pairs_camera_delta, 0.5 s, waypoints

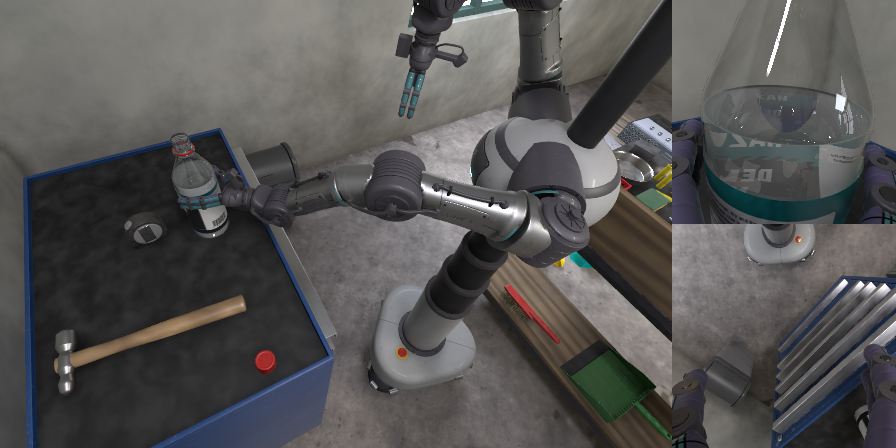R 134 -228 623, -6 59 80, -30 76 -58, 83, tips 0 -50 96, 8 49 97, -8 49 97. L -263 -75 666, -96 -24 11, 26 -76 59, 83, tips 0 50 96, 8 -49 97, -8 -49 97. Camera 637, 6 -59 -80

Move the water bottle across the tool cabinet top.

R: position x=+0 y=+0 z=+0 | L: position x=-10 y=-3 z=+2 rotation rx=+0.0 ry=-0.1 rz=+0.0
